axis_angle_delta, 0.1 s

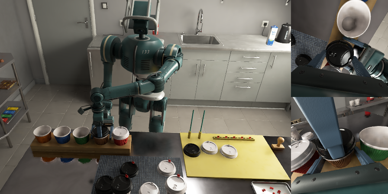R 538 -30 65, 87 31 -37, 34 -94 0, 89. L 546 -27 125, 0 0 -100, -89 -45 0, 81. Base. Camera 1345 508 898, -80 -29 -52, -35 94 3

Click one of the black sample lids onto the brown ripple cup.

right position: 0.0 0.0 0.0; gripper: 8.0
left position: 0.0 0.0 -0.5; gripper: 7.3
base: 0.0 0.0 0.0
